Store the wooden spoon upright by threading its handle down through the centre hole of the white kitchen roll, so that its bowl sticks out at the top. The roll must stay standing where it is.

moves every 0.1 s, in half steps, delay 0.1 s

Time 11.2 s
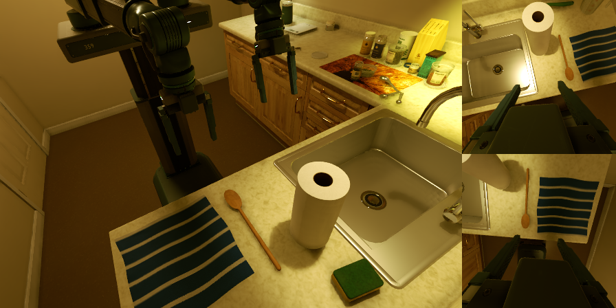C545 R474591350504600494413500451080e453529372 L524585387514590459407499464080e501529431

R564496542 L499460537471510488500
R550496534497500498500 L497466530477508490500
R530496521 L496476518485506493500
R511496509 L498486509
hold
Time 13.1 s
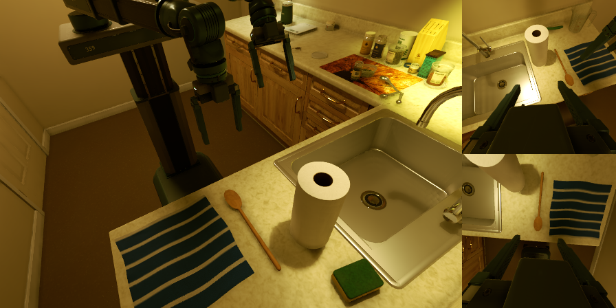C545 R487594359505599491413500451080e466531382 L524581394517579441404500472080e497531452

R497550500e501546498 L499548502e501546496
R499558502e502546497 L499556502e503546492
R499556502e501546498 L497554500e503546492
R499556502e501546498 L497552500e501546496
R498554503e500546500 L498548503e500546500
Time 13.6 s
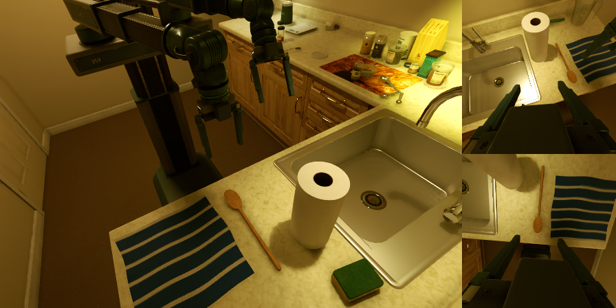C545 R487606359505600492413500451080e466543381 L524594394517580442404500472080e497543451

R498554503e500546500 L498548503e500546500
R499556502e501546498 L499550502e501546498
R499556502e501546498 L499550502e502546497
R497556500e501546498 L499550502e502546497
R497556500e501546498 L499550502e501546498
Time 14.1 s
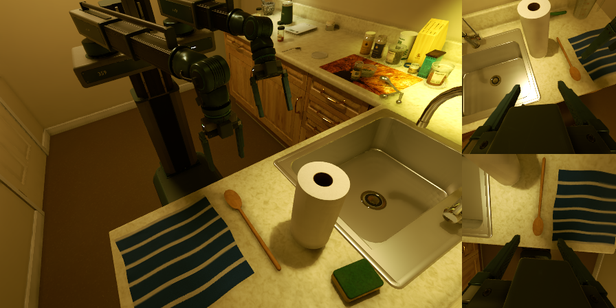C545 R487618359505600492413500451080e466556381 L524606394517580442404500472080e497556451

R499556502e501546498 L499550502e501546498
R499556502e501546498 L499550502e501546498
R499556502e500546500 L499550502e501546498
R497558500e501546498 L497552500e500546497
R499556502e500546500 L497550500e501546498
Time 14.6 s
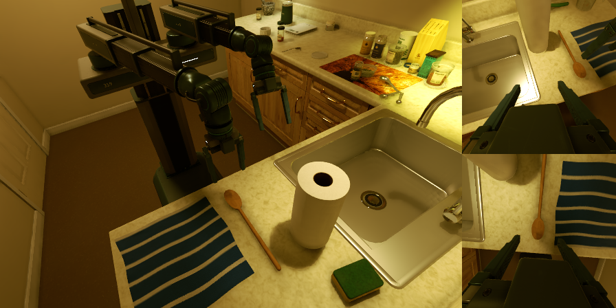C545 R487631359505600492413500451080e466568381 L524619394517580442404500472080e497568451

R499556502e500546500 L499548502e500546500
R499554502e500546500 L498548503e500546500
R499556502e500546500 L498550503e501546498
R497554500e500546500 L499548502e501546498
R499556502e500546500 L499550502e502546497
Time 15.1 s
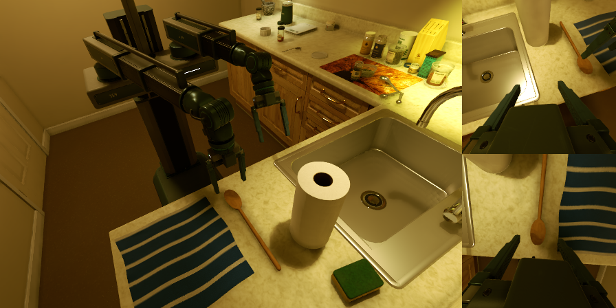C545 R487643359505600491413500451080e466581381 L524631394517580442404500472080e497581451

R499554502e500546500 L499548502e501546498
R499546502e499546502 L497542500e499546502
R497536500e499542502 L499532502e498542506
R499522502e499526502 L499520502e499526504
R499508502e500512500 Le500512500
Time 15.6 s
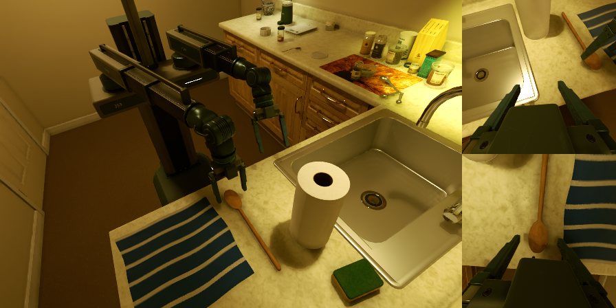C545 R487655359505599491413500451080e465593382 L524643394518579441404500472080e497593451

Re500502500
hold
hold
hold
R497504500e500508500 L497504500e500508500
R497516500e500520500 L499516502e500520500
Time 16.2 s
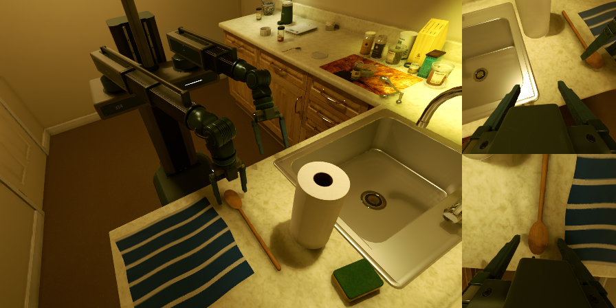C545 R487657359505599491413500451080e466594382 L524644394517579441404500472080e497594451

R497528500e500530500 L499526502e500530500
R499528502e500530500 L499526502e500530500
R499516502e500520500 L499516502e500520500
hold
hold
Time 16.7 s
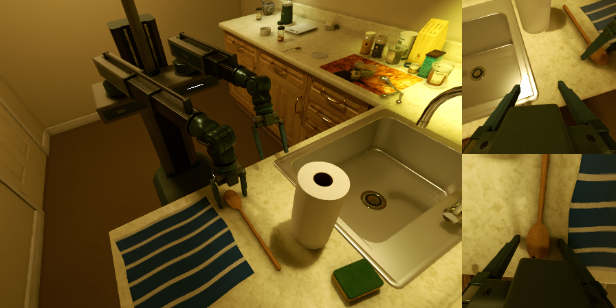C545 R487663359505599491413500451080e465600382 L524650394518579441404500472080e497600452

R499496502500500500460
R499496502500500500460
R499496502500500500460
hold
R499496502500500500460
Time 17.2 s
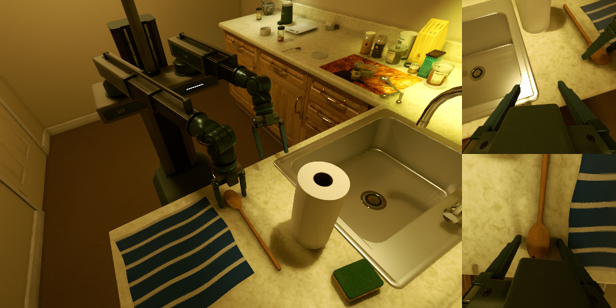C545 R487662359505599491413500451067e466600382 L524650394518579441404500472080e497600452

R499496502500500500460 L497496500
R499496502498500499490
R499496502498500499490
R497496500500500500490
hold
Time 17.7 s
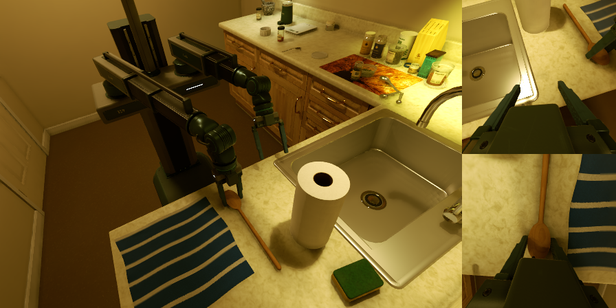C545 R487662359505599491413500451047e465600382 L524650394518579441404500472080e497600451

hold
R499496502
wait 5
R499494502 L499494502
R499488502e500492500 L499486502e500492500
R499478502e500482500 L499478502e500482500
R499468502e500472500 L499468502e500472500
